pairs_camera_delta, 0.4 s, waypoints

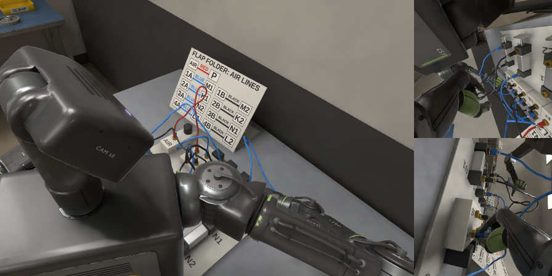R 142 182 894, -19 -21 96, -98 -5 -20, 0, tips 12 36 124, 17 58 126, 7 45 63, -11 43 56, -22 42 51. L -190 53 789, 84 0 54, -40 -67 62, 11, tips 15 -28 124, 15 -66 125, 6 -43 74, -10 -40 66, -21 -39 60. Base. Camera 826, 6 -70 -71

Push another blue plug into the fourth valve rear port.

R: position x=+1 y=+0 z=-2 rotation rx=+0.2 ry=+0.2 rz=+0.0 grip=+8 thumb thumb_x=+0 thumb_y=-7 thumb_z=+0 index index_x=-1 index_y=+7 index_z=+0 middle middle_x=+0 middle_y=+0 middle_z=+1 ring ring_x=+0 ring_y=+0 ring_z=+1 little little_x=+0 little_y=+0 little_z=+0 | L: position x=+0 y=+0 z=+0 rotation rx=-0.1 ry=+0.0 rz=+0.0 grip=+1 thumb thumb_x=+0 thumb_y=+0 thumb_z=+0 index index_x=+0 index_y=+0 index_z=+0 middle middle_x=+0 middle_y=+0 middle_z=+0 ring ring_x=+0 ring_y=+0 ring_z=+0 little little_x=+0 little_y=+0 little_z=+0 | base forward=+0 left=+0 turn_left=+0.0
